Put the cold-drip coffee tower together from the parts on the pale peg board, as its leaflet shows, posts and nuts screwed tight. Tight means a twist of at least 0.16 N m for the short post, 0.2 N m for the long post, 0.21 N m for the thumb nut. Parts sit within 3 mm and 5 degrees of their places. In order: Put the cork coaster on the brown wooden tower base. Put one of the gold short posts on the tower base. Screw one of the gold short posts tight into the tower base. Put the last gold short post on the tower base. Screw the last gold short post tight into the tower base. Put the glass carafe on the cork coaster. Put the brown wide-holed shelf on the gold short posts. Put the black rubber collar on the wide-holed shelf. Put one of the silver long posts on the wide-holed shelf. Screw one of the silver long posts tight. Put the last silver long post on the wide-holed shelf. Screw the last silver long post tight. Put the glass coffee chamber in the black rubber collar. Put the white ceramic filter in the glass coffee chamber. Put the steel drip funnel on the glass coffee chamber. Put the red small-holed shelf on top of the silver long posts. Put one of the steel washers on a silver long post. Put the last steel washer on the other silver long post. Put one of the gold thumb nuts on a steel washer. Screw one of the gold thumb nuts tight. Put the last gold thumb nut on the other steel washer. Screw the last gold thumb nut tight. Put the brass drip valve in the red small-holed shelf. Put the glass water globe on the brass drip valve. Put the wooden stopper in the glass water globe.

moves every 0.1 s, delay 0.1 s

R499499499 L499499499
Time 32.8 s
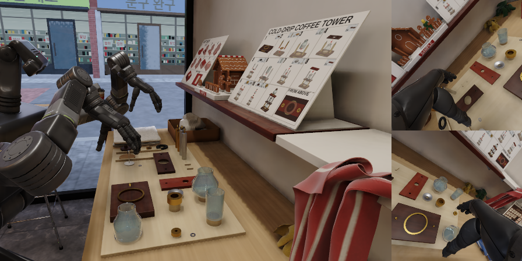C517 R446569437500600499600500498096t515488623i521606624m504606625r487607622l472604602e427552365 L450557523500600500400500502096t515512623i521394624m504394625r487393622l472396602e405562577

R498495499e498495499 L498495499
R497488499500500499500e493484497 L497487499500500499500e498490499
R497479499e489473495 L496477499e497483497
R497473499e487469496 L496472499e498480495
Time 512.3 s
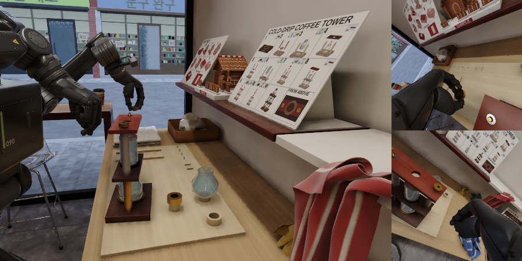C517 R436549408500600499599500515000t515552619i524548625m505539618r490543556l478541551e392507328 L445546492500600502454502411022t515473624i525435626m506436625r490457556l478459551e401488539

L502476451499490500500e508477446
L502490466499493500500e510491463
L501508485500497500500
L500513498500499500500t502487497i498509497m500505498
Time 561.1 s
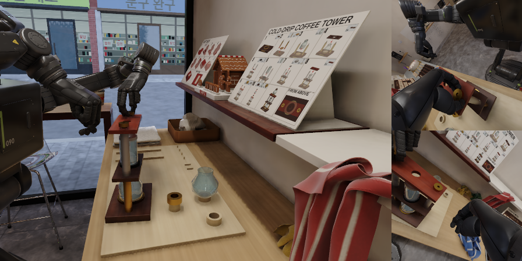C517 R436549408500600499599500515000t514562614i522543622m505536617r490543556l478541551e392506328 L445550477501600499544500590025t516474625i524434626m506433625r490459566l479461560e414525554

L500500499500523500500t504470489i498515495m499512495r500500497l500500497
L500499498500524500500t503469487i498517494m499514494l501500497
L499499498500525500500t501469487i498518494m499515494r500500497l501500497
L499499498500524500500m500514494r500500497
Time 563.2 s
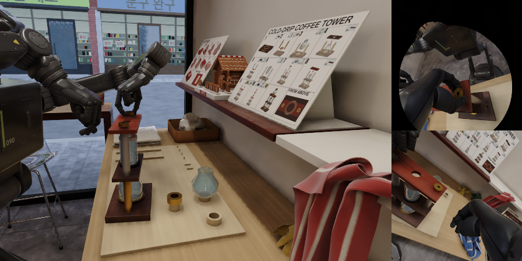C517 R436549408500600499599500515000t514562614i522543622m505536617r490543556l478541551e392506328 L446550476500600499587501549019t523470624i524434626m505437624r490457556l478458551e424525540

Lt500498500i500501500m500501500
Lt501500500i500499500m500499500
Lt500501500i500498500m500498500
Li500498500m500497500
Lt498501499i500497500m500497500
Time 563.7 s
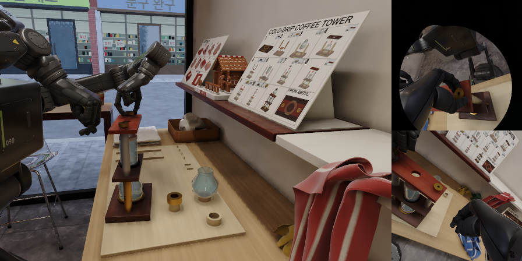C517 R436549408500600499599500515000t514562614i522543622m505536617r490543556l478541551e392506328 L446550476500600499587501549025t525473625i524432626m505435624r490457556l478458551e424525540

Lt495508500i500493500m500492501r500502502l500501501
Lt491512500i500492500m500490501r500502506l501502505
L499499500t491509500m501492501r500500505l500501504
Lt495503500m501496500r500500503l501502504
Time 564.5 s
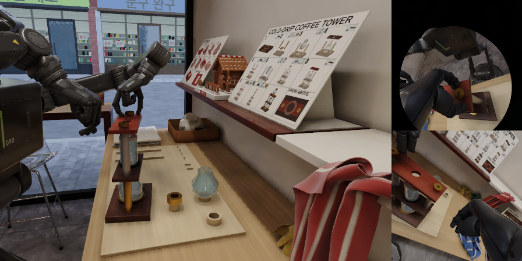C517 R436549408500600499599500515000t514562614i522543622m505536617r490543556l478541551e392506328 L446549475500600499587501549044t516483624i524423626m506424625r490459563l479461558e424525540

L501474487500493500500r500500502l500500501
L503477466500482500500l500500501
L504483448500473500500r500501501e505482478
L505487439500468499500r500501501e503481478
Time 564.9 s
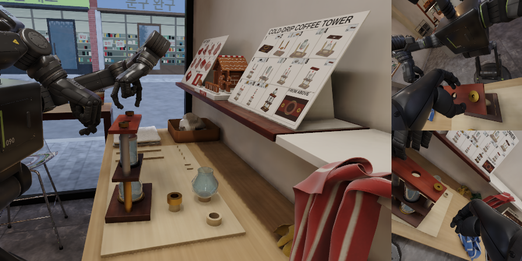C517 R436549408500600499599500515000t514562614i522543622m505536617r490543556l478541551e392506328 L447540463499600500574501567044t516483624i524423626m506424625r490459565l479461559e426519533

L505490440500468499500e502482478
L505494444500470500500e502485478
L503503457499477500500e502491484
L501513476499487499500
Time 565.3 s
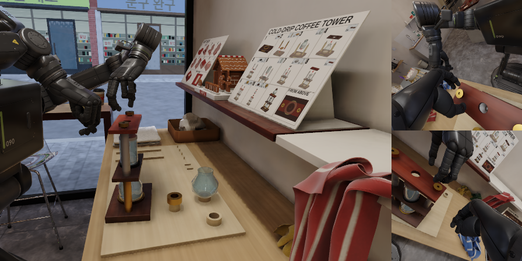C517 R436549408501600499599500515000t514562614i522543622m505536617r490543556l478541551e392506328 L450538439499600500540500591044t516483624i524423626m506424625r490460566l479461559e427512523

L500516492499494499500
L500511499
hold
L498501501
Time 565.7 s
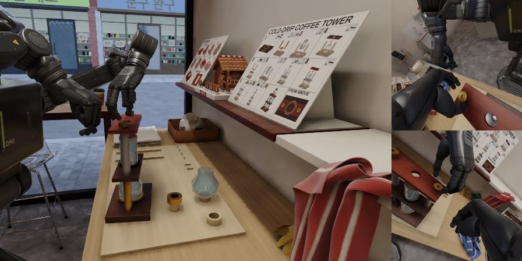C517 R436549408500600499599500515000t514562614i522543622m505536617r490543556l478541551e392506328 L450543437500600500536500593044t516483624i524423626m506424625r490460566l479461559e427514524

hold
hold
hold
L500505501
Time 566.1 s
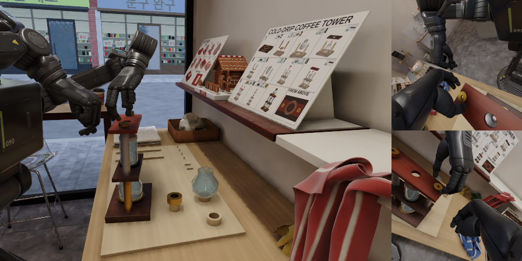C517 R436549408500600499599500515000t514562614i522543622m505536617r490543556l478541551e392506328 L450543437500600500536500593044t516483624i524423626m506424625r490460566l479461559e427514524

L500511501
L500514501
L499513501t499497500i499504499m500503500
L499508501t499495500i499507499m500505500
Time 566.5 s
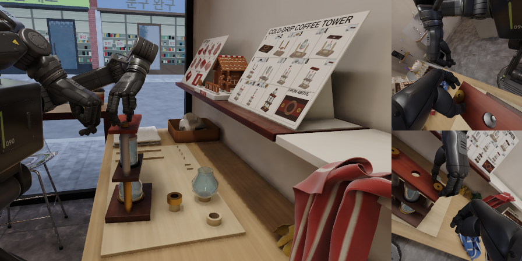C517 R436549408500600499599500515000t514562614i522543622m505536617r490543556l478541551e392506328 L450549437500600500536500593043t515482624i524424626m506425625r490460566l479461559e428517525

L499502501t500495500i500506500
Lt500495500i500504500m500505500
Lt500496500i500504500m500505500
Lt500496500i500505500m500505500
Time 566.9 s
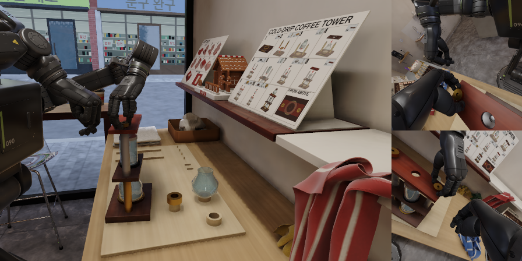C517 R436549408500600499599500515000t514562614i522543622m505536617r490543556l478541551e392506328 L450550437500600500536500593030t515476625i524431625m506431625r490460566l479461559e428517525

Lt500495500i500505500m500505500
Lt500495500i500505500m500502500
L499499501500502500500t500500499i500505500m500499500
L499499501500510500500t501488497i499505499m500506498r500500499e503500491
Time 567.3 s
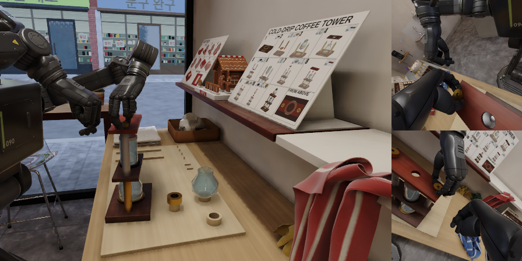C517 R436549408500600499599500515000t514562614i522543622m505536617r490543556l478541551e392506328 L450550437500600500537500593025t515474625i524436626m506433626r490460566l479461559e428518525

L500499500500518500500t502477492i498510496m500512495r500500497l500499498
L500499500500523500500t502476492i498510496l501500497
L500499499500524500500t500477493i499512496m499511496r500500497l501499497
L499499499500524500500t498475491i498514495m499512495r500500497l501499498
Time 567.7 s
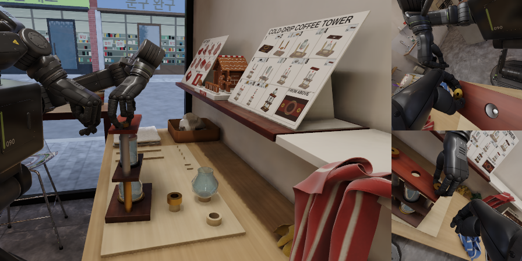C517 R436549408500600499599500515000t514562614i522543622m505536617r490543556l478541551e392507328 L451550437500600500562501578021t520472624i524435625m506436625r490460563l479461556e431520517

L499499499500524499500t496472490i498516495m499512495r500500497l500500498e506502474
L500498498500524500500t495469487i497516494m500513494r500500497l500500498
L500498498500522500500t493470488r500500497l500500498
L499499498500515500500t490471488i498517494m501512495l500499498
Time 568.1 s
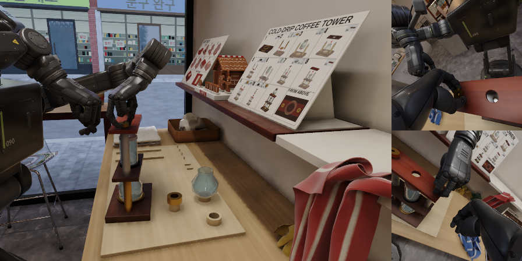C517 R436549408500600499599500515000t514562614i522543622m505536617r490543556l478541551e392507328 L451550437499600500584501553018t525470624i523436625m505438624r490460559l479460554e433521507

Lt487471488r500499498l500499498
L499498499
hold
L498498500500501499500t490469487i497517494m500510496r499499499l500499499
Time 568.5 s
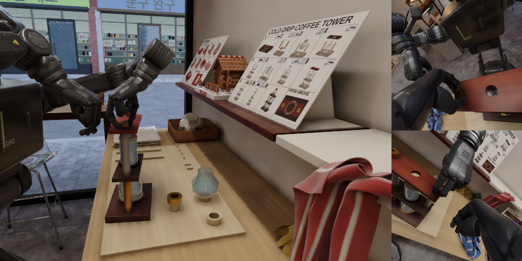C517 R436549408500600499599500515000t514562614i522543622m505536617r490543556l478541551e392507328 L451550436499600500587501549020t521471624i525435625m506438624r491459557l479459552e433522505

L498498499500505499500
L499498499500508500500
L499498499499510500500t490469487r500498499
L498499499499510500500e500496490
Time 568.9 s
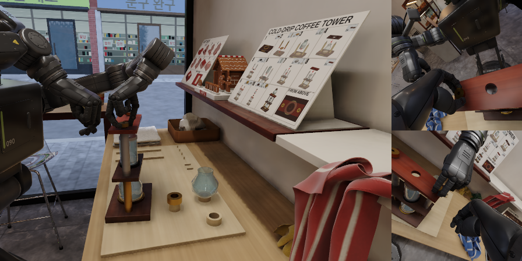C517 R436549408500600499599500515000t514562614i522543622m505536617r490543556l478541551e392507328 L451550436500600499591501542020t519471624i525434626m506438624r490458556l478458551e433522502

L497499499500507500500
L498498502t507475491i496522492m500510496
Lt513489497i497516495m499508497
Li497514495m499510496
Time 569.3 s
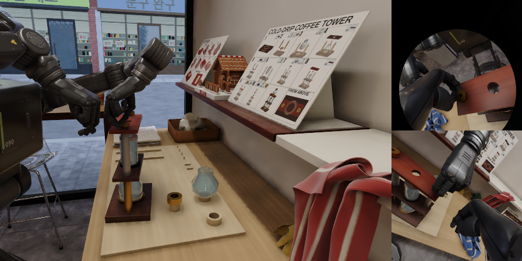C517 R435548408501600499599499515000t514562614i522543622m505536617r490543556l478541551e392507328 L450549435499600499593501536000t506448616i524443624m507443623r490457556l478458551e433521501

Lt511490497i497513496m499512495
L502500504t511492498
L501500503t510496499i498512496m498512495
L500500501t509499501i498511497m498511496
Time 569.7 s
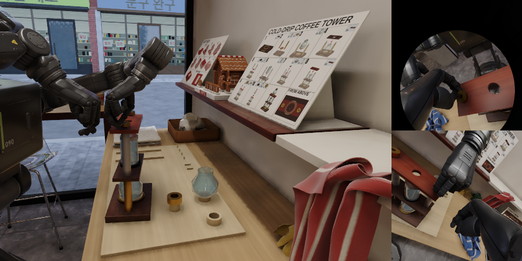C517 R435549408501600499599500515000t514562614i522543622m505536617r490543556l478541551e392507328 L450549434499600499593501536000t508447617i524443625m507441625r490457556l478458551e433521500

L500500500t509500502i498509497
L500500499t508501502m499510496
L500500498t508501502i499508497
L501499497t507502502m499509496
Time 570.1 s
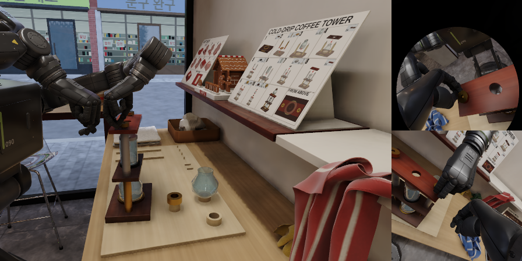C517 R435549408501600499599500515000t514562614i522543622m505536617r490543556l478541551e392507328 L449549433499600499593501536000t510449619i524445625m506442626r490457556l478458551e433520499

L501499497i499507498
L500498498t504501501
L499492499
L499486500
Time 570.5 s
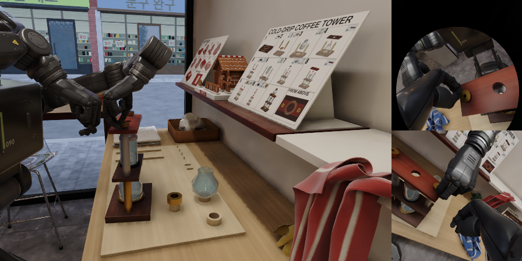C517 R436549408500600499599500515000t514562614i522543622m505536617r490543556l478541551e392507328 L449548432499600500593501536000t513451620i524447625m506444626r490457556l478458551e433520498

L498482500
L497483500t502509504i500500501m500503500r500503510l501503509
L498489501t502506504i500502501m500505500
Lt502504503
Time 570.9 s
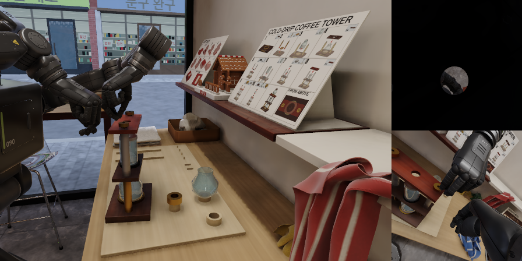C517 R436549408500600499599500515000t514562614i522543622m505536617r490543556l478541551e392507328 L449542431499600500593501536000t514457623i524448626m506446626r490460564l479461558e432517496

Lt501500500i500502499m500503498l500500501
Lt501493497i499505498m499505497r500500499l500499498
L499499501t502489496i498506498m499507497r500500497l501500497
Lt501489496i498506498l501500497
R500500501500499500500i496488493 L499497501t502486495i498508497m500508496r500500497l501500497
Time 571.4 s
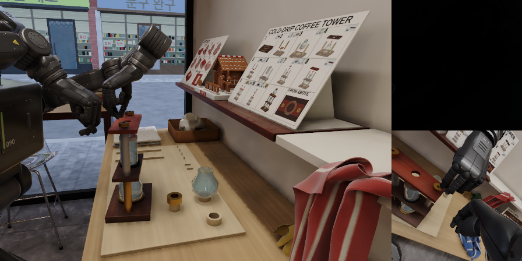C517 R436549408500600499599500515000t514562614i522543622m505536617r490543556l478541551e392507328 L449542432499600500593501536000t515457623i523450625m506449625r490460564l479461557e432517495

R508506503500494500500t503499500i500501500m500510504r500499502l500499501 L498487504500498499500t504473487i496514493m499513492r500500497
R518513504500488500500t501467510i504523505m502535510r500498507l501498505 L497478510500493500500t506462476i494520489m498520487r500500497l500500498
R530521507500481500500t499446511i502544504m501546510r500498506l500498505 L495481525500480500500t506462476i494520489r500500497l500500498e496489541
R540527510500475500500t499447511i501541502m501550509r500499507 L493492540500468500500r500499497l500499498e493494571
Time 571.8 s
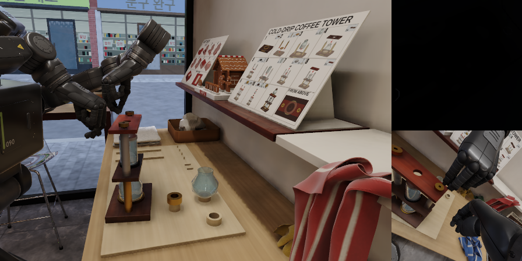C517 R441553409500600499596500527000t516561614i523549623m505542617r490541560l479540554e395512327 L448536434500600500590500543000t514452622i523451625m506451625r490460560l479461554e431514503

R545532513500471499500t499450510i501531502r500499505l500500502 L492499551499460500500t506467479i494518490m499518488l500499498e485500587
R544533513500469499500t500476500i499512499m501516500r500499503 L491503553499458500500t505472484i495515492m499515490e475502585
R543534515501468499500i499505499r500500501l500500502 L489504552499457500500t505473485i495514493m499515491r500499499l500499499e465502581
R541534519501468499500l500500502 L488504550500457500500t505472484i495515493r500498499e458502572
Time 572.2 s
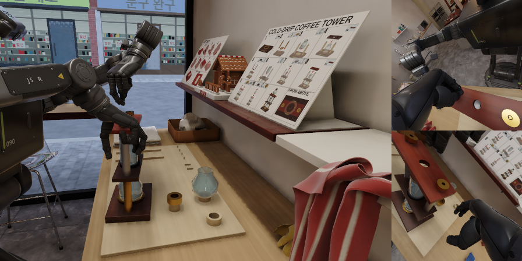C517 R460567414500600499576501565066t515507625i524587626m506589626r490540566l479539557e406523330 L446536455501600500551500586000t515452622i524451625m505451625r490459558l479460552e421514539

R537535526501468499500 L490504550500457501500t504473485i495514493l500499500e453505565
R533536532501468499500l501500501 L491504551499457501500t504477487i495513494m499513492e450507557
R527535537501469499500l501500501 L491504551499458500500t504477488r499500501l500500501e448506547
R523535541500468499500 L490504552500457500500t504475486i496515492m499514491
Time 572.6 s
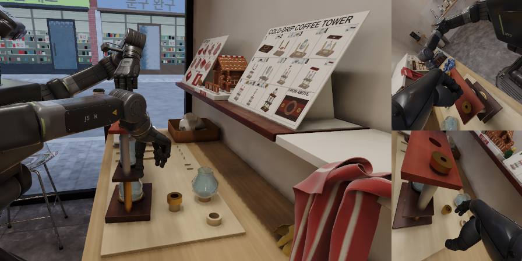C517 R476582426500600500538500592071t515504624i524590625m507589626r490540566l479539559e421535345 L442538476500600499491501600000t514452622i523450625m506451625r490457557l478459552e399516563

R521533543500469499500 L490504550500457500500t505474485i496516492
R521532541500470499500 L492506547500458500500t505473484m499515490
R518533535501475499500 L493509542501463500500t505469481i494515492m499517489r500500499
R513532527501481499500 L493512534501471500500l501500499
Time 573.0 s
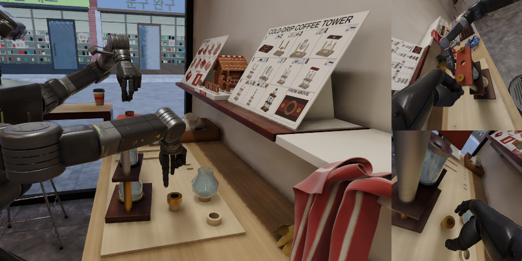C517 R485597444500600500494500600071t515504624i524590625m507589626r490540566l479539559e433548372 L439541497501600499434501575000t515451622i525453624m506451624r490458558l478459553e380523576

R506528514500490499500 L495517519501482501500i494516492
R501520504500497499500 L497518506501492500500t506470481i495517491r500499499
R500512498 L498512499t506471483i496516492m499516490
R500505497500500499500 L498503498500500500500t505473484i496514492m499515490
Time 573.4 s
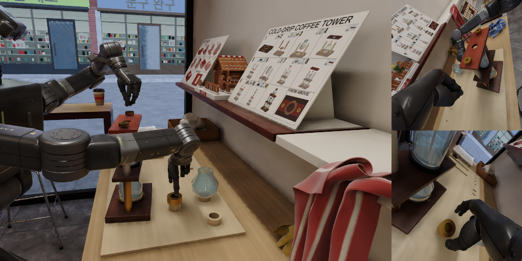C517 R488608450500600500481500598071t515504624i524590625m507589626r490540566l479539559e433554381 L437549505501600500419501558000t515450622i523452624m505451624r490457557l479459552e375528579

Lt505474485i495514493m499515491
L499499500t505475485i496514493m499514491
Lt505473484m499515491
Lt504475485i495513493m499514491
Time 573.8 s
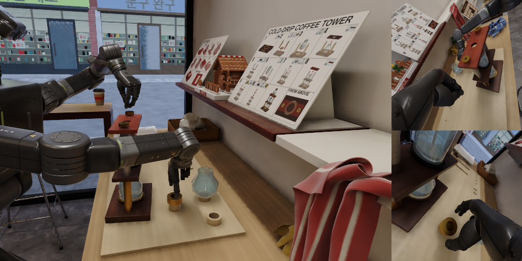C517 R488609449501600500481500598071t515504624i524590625m507589626r490540566l479539559e433554381 L437549505501600500419501559000t515450622i524452624m506451624r490457557l479459552e375529579

R499499499 Lt505474485i495514493m499515491
Lt505473483i495515492m499516490
R498499499 L499498498
R498498499 L499498497t504474484i495513493m499515491
R498498499 Lt504473484i494514493
